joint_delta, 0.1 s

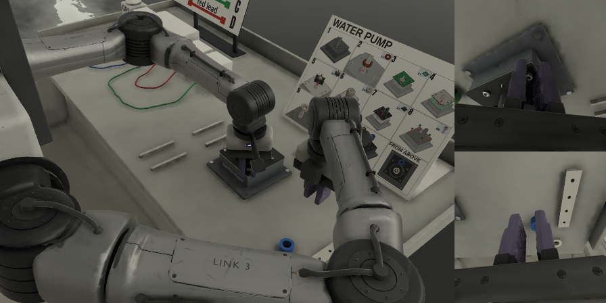R joints 84 49 -83 104 87 -93 47, 523 -251 111, 0 0 -100, 13 -99 0, 15. L joints 87 6 -95 88 86 -84 -47, 492 -77 63, 2 0 -100, -77 64 -1, 13. Torso joints 575. Base. Camera 31 -610 687, 47 62 -64, 80 -59 1

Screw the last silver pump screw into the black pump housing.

R499501500503500501503500 L497492499508503496514498 B500500500
